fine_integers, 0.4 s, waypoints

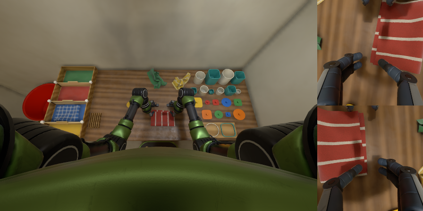R 419 -98 60, 22 30 -93, 97 -4 22, 34, tips 0 -26 145, 12 25 147, -12 25 147. L 419 43 61, 22 -30 -93, -97 -4 -22, 34, tips 0 26 146, 12 -25 147, -12 -25 147. Base. Head 0 69. Camera 89 0 986, 36 0 -93, 0 -100 0
41924,-9782,5983,-21411,-21384,-5838,3421,0,-2618,14524,1151,2489,14664,-1152,2537,14670,41923,4333,6056,21410,-21371,5843,3442,0,2642,14558,1152,-2529,14657,-1151,-2492,14667,0,0,0,1,12003

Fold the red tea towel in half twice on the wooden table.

41900,-9769,6980,-21497,-21451,-6117,3467,0,-2626,14519,1152,2566,14620,-1151,2567,14664,41823,4353,6980,21455,-21432,6047,3475,0,2617,14512,1151,-2561,14622,-1151,-2504,14674,5,10,1,2,11989
